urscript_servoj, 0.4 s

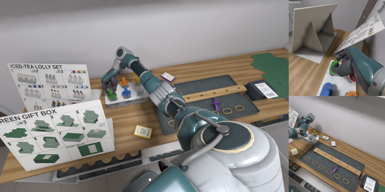R joints 46 20 -19 52 73 -96 -53, 583 -136 1009, -38 20 -90, 39 92 4, 4, tips 16 33 124, 16 60 125, 7 45 63, -10 43 56, -22 42 51. Torso joints 879. Base. Head -34 54. Camera 115 -45 1590, 48 -33 -82, -57 -82 0
servoj([0.8090, 0.3443, -0.3311, 0.9036, 1.2720, -1.6746, -0.9250])
rq_move(244)
set_thumb([0.016, 0.033, 0.124])
set_index([0.016, 0.060, 0.125])
set_middle([0.007, 0.045, 0.063])
set_ring([-0.010, 0.043, 0.056])
set_little([-0.022, 0.042, 0.051])
set_torso([0.879])
set_base([0.000, 0.000, 0.0000])
set_head([-0.6014, 0.9503])

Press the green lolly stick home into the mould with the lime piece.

servoj([0.8102, 0.3415, -0.3326, 0.8868, 1.2696, -1.6678, -0.9382])
rq_move(255)
set_thumb([0.018, 0.051, 0.118])
set_index([0.019, 0.043, 0.119])
set_ring([-0.011, 0.042, 0.056])
set_little([-0.021, 0.042, 0.051])
set_base([0.000, 0.000, 0.0002])
